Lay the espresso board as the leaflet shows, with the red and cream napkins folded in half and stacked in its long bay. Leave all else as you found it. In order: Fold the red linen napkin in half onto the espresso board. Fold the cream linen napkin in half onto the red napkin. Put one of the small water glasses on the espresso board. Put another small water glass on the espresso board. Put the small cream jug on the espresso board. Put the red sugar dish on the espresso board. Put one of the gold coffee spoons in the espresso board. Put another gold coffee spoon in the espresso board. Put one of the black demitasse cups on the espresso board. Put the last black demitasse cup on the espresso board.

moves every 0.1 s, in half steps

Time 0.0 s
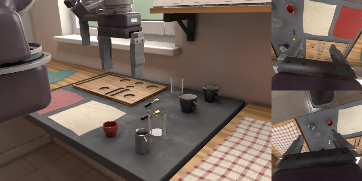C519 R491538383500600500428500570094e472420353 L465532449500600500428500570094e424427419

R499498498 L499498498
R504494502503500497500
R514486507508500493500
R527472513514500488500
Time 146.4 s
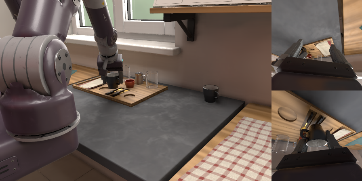C519 R471576489499587550400500498060e465478410 L414560488537593509476500597093e390455436

R449512552501490502500
R460516542503492500500
R471514531503494500500
R480508520
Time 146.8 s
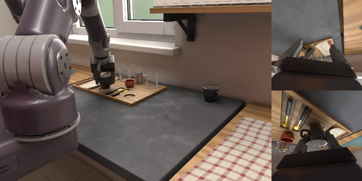C519 R462580498496587550400500492060e461485416 L414560488537593509477500597093e390455436

R492502509500498500500
hold
R502498499
hold
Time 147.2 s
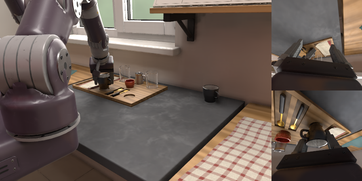C519 R461580500495587549400500491060e461486417 L414560488537593509477500597093e390455436

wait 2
R500498497
R499502498
R500504500
R500504500
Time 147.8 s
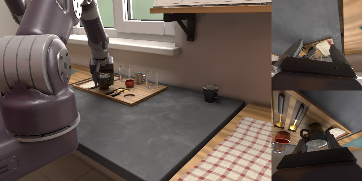C519 R461581500495587549400500491060e461487418 L414560488537593509477500597093e390455436

R502504499
R500504497
R500504497
R499504498
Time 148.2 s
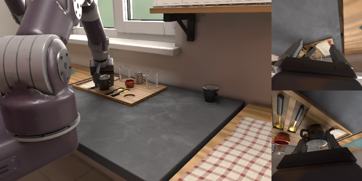C519 R461583500495587549400500491060e461488418 L414560488537593509477500597093e390455436

R499504498
R500498497
hold
hold
hold
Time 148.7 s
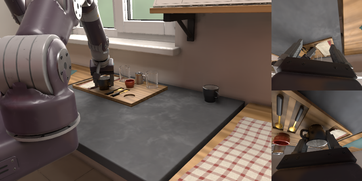C519 R461583500495587549400500491060e461488418 L414560488537593509477500597093e390455437

hold
hold
R500498497500500500514
R500498497500500500510
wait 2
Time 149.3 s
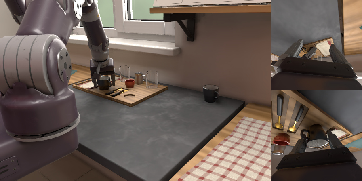C519 R461583500495587549400500491070e461489418 L414560488537593509477500597093e390455436

R499498498503500500510
hold
R500498497500500500500
hold
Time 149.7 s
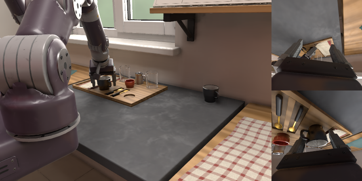C519 R461583500495586550400500491080e461488418 L414560488537593509477500597093e390455436

R500496497
R499486496
R499474496
R501456492
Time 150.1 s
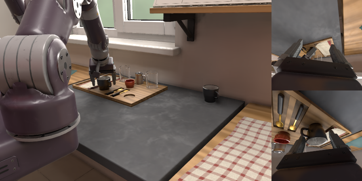C519 R461581500495587550400500491080e461487417 L414560488537593509477500597093e390455436

R502440487
R503440482
R506452476
R507466478
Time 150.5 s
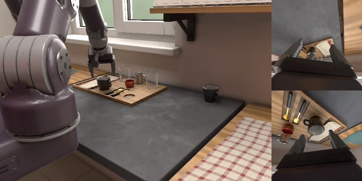C519 R461570497495586550400500491080e461478412 L414560488537593509477500597093e390455437

R507476483
R504488489
hold
R502498496
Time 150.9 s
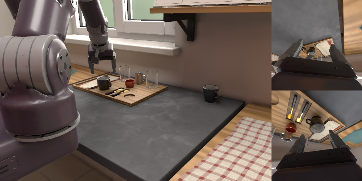C519 R462566495495587550400500491080e461475410 L414560488537593509477500597093e390455437

hold
hold
R509496487500504500500
R523492472503508500500
